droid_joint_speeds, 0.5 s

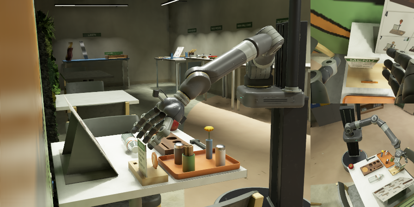R joints -87 66 -53 72 31 25 103, 600 657 879, 67 29 -69, 39 -92 0, 107, tips 0 -66 176, 30 65 178, 0 65 178, -30 65 178. Torso joints 679. Base. Camera 482 1778 1214, 7 -98 -18, -100 -7 -3

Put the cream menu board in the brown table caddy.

[0.06, 0.10, 0.03, -0.10, 0.02, -0.03, 0.02, 0.25, 0.000, 0.000, 0.000, 0.000, 0.000, 0.000, 0.000, 0.000, 0.000, 0.000, 0.000, 0.000, 0.000, 0.000, 0.000, 0.000]
